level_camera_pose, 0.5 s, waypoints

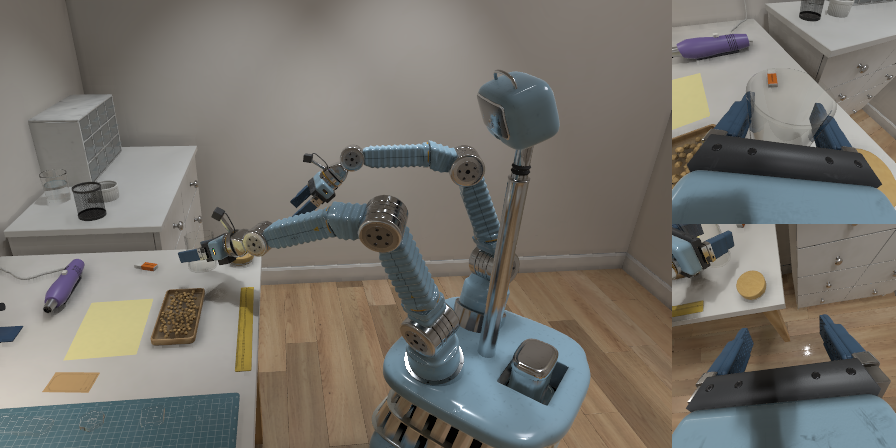R -104 620 1344, -71 70 -9, -13 -1 99, 94. L -364 666 1167, -86 37 35, 42 12 90, 78. Camera 738, 1 44 90, 100 -2 0
R474655586429570491487499599094 L409666542414537535542512590078

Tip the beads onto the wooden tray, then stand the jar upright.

L409672543411525537539500592068
